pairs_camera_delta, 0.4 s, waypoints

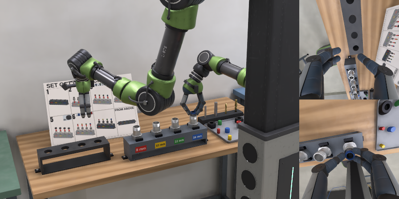R 191 52 1901, 3 94 35, 95 -13 27, 16, tips 0 -17 145, 12 16 146, -12 16 146. L -256 47 1724, 4 94 34, -14 -33 93, 41, tips 0 29 145, 12 -28 147, -12 -29 147. Base. Camera 1690, -3 -94 -35

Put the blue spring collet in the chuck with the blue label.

R: position x=+0 y=+4 z=+2 rotation rx=+0.1 ry=+0.0 rz=+0.1 grip=-15 thumb thumb_x=+0 thumb_y=+6 thumb_z=-2 index index_x=+0 index_y=-4 index_z=-1 middle middle_x=+0 middle_y=-5 middle_z=-2 | L: position x=+0 y=+0 z=+0 grip=+1 thumb thumb_x=+0 thumb_y=+0 thumb_z=+0 index index_x=+0 index_y=+0 index_z=+0 middle middle_x=+0 middle_y=-1 middle_z=+0 | base forward=+0 left=+0 turn_left=+0.0
